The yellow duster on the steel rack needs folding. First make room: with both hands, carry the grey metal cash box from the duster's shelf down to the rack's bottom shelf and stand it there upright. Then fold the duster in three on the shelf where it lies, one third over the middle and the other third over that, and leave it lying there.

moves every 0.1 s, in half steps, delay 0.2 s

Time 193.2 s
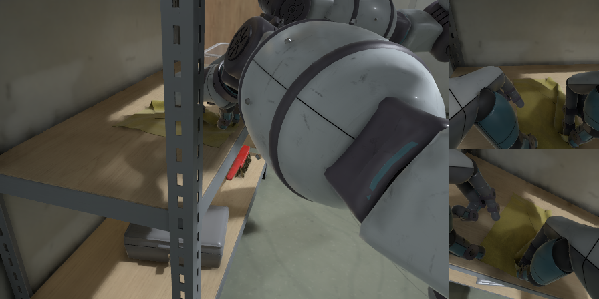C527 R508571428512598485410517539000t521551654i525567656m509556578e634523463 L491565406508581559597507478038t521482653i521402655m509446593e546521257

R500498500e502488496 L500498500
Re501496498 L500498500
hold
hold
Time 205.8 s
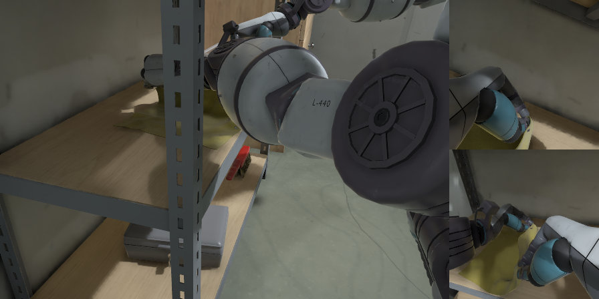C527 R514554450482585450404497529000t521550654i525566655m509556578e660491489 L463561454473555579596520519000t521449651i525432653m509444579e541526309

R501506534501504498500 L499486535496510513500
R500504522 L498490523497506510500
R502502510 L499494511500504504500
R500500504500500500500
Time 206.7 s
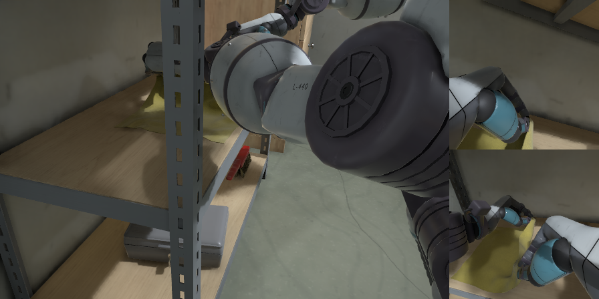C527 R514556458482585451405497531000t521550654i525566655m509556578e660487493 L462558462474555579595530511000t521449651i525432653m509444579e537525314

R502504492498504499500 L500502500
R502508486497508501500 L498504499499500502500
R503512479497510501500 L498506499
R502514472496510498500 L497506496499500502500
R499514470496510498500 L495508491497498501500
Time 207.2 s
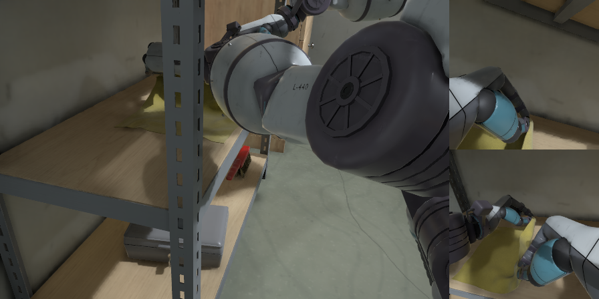C527 R514556456480584450406498533000t521550654i525566655m509556578e661489490 L462558462474555579595530510000t521449651i525432653m509444579e537525315

R496514467 L492512480496494498500e499500493
R493516463499502497500 L491514473496488494500e503500490
R489516463 L489514468496486494500
R489518463502500496500 L489516468496488494500
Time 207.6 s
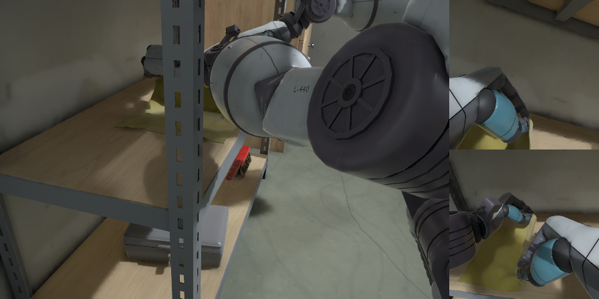C527 R514560449478584450408499539000t521550654i525566655m509556578e663499479 L461560459471556578594530513000t521449651i525432653m509444579e538525313

R491520467 L490520471495490496500
R491520469504500495500 L494522475497490496500
R492524474505500494500 L495524478498492499500
R492524474505500494500 L494524480500492500500
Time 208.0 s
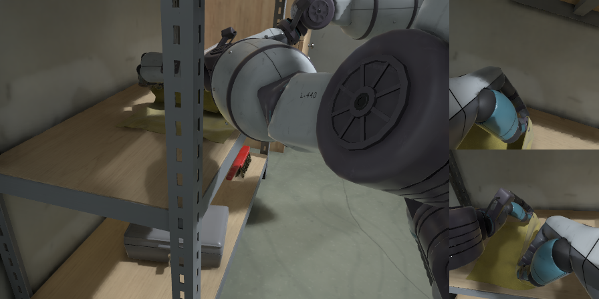C527 R512564442480584450408501539000t521550654i525566655m509556578e660505472 L458564452468559574594527520000t521450651i525432653m509444579e541526311

R492522476504500495500 L493524479500494500500e507504495
R492522476504500495500 L494524480500494500500e504504495
R494520480504500495500 L493520481500494500500e504502495
R496514485 L497514488
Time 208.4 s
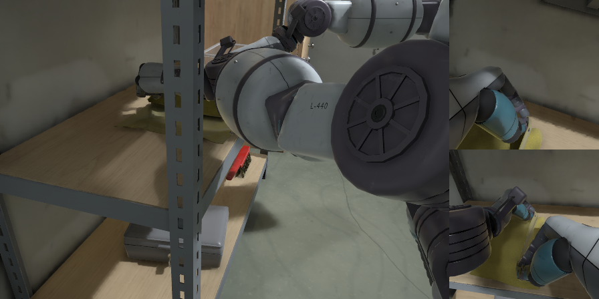C527 R510568437483587453408503539000t521550654i525566656m509556578e657511467 L457569448464560572593527524000t521450651i525432653m509444579e542527310

R497508492 L498506495500498500500
L498504499500498500500
hold
hold
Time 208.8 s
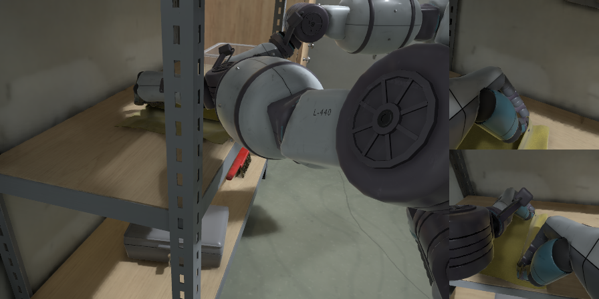C527 R510571434485588455408504539000t521550654i525566656m509556578e656513464 L457571445463560571593527526000t521450651i525432653m509444579e543527310

L500500500
R502498501 L501498503
R505494509 L501494507500502500500
R507486519499500502500 L503486517500504500500
R510478529496500505500 L508478526500508500500
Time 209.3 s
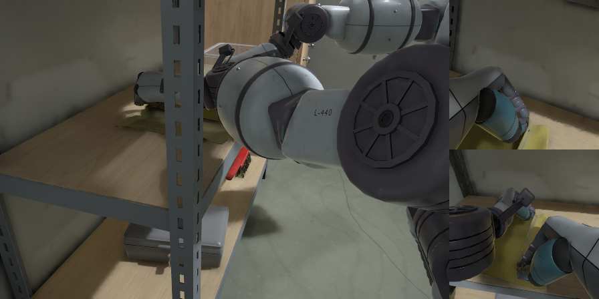C527 R510571434485588455408504539000t521550654i525566656m509556578e656512465 L457571446462560571593527527000t521450651i525432653m509444579e544527310

R513474537495500506500 L510472534499510502500
R513474542495500506500 L509474536501512503500e480492510
R513478542495500506500 L510478538501512503500e480492510
R513484542 L511486537502514505500e483492512
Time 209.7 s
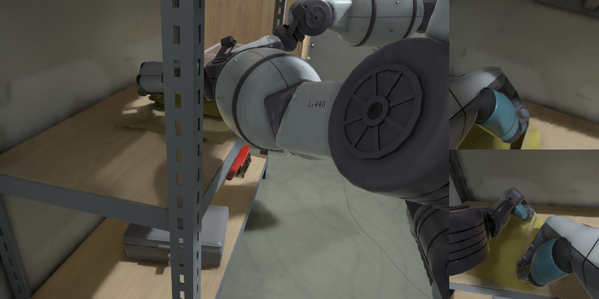C527 R512566441482586453408502539000t521550654i525566656m509556578e659508470 L458567452466559573594528521000t521450651i525432653m509444579e542527312

R514492540498500504500 L513490537503514508500e489494514
R511496537498500504500e510466534 L509498531503514508500
R509504527e508474526 L508502524502510505500
R504510511e502492510 L502506510502504501500
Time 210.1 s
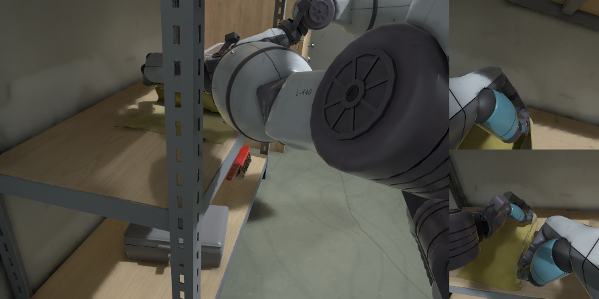C527 R514563450479584451408500539000t521550654i525566655m509556578e663499479 L461564460471557577594532512000t521449651i525432653m509444579e538525315

R497514492e497508492 L499510497500498496500
R493512479 L494512484499492493500
R489510472 L492508476497490492500
R491512469499502497500 L492510471496488494500
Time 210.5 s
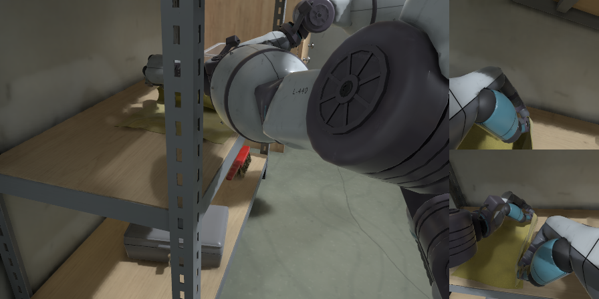C527 R514565450479584450408500539000t521550654i525566655m509556578e662498480 L461565461472557577594531511000t521449651i525432653m509444579e538525316

R490512471500500496500 L491512473497490496500
R491514473503500495500 L493516477499490497500
R490514475504500495500 L492518476498492499500
R491516473503500495500 L493518477500492500500
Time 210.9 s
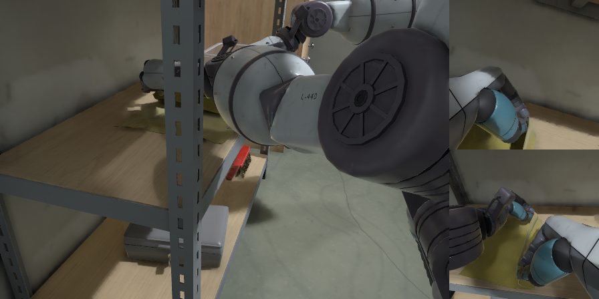C527 R512568444480585450408501539000t521550654i525566655m509556578e660503475 L459568455469559574595528518000t521449651i525432653m509444579e540526314

R491514478503500495500 L494516480500492500500e505504494
R494512484 L495514487
R498508490502500496500 L495508491
L498504495500498500500
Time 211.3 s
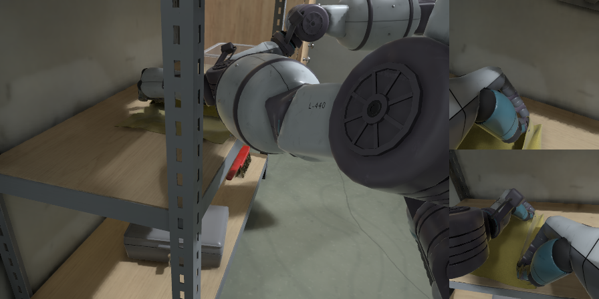C527 R511571439483586452408504539000t521550654i525566656m509556578e657509469 L458571450465559572593527523000t521450651i525432653m509444579e542527313

hold
R501500498
hold
Rt502516495i503484494m500500501
